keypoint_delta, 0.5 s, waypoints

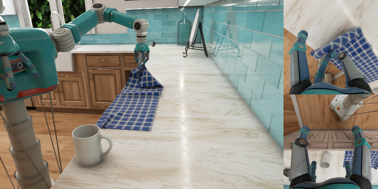R -402 168 601, 0 100 0, 81 0 58, 126, tips 0 -73 123, 72 0 123, 0 72 123, -72 0 123. L -7 269 1188, -1 100 0, 99 1 -17, 0, tips 0 5 124, 76 0 122, 0 -8 124, -85 0 118. Camera 401, -1 36 93, 100 3 0

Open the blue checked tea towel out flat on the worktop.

R500500500 L501572583501500500501500500t500476481i500500500m500534472r500500500
